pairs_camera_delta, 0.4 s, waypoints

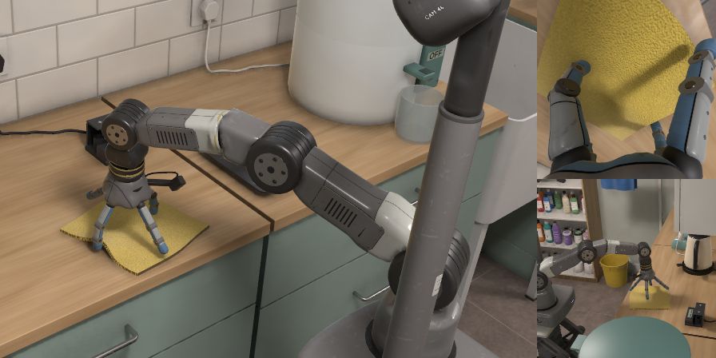R -255 85 1604, -11 76 64, -65 43 -63, 119, tips 0 -67 123, 96 0 109, 0 66 124, -95 0 109. Camera 986, 10 -84 -54

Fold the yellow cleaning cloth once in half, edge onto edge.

position x=-4 y=-2 z=-4 rotation rx=-0.3 ry=-1.0 rz=-0.3 grip=-18 thumb thumb_x=+0 thumb_y=+11 thumb_z=+0 index index_x=+0 index_y=+0 index_z=-1 middle middle_x=+0 middle_y=-9 middle_z=+0 ring ring_x=-1 ring_y=+0 ring_z=-1
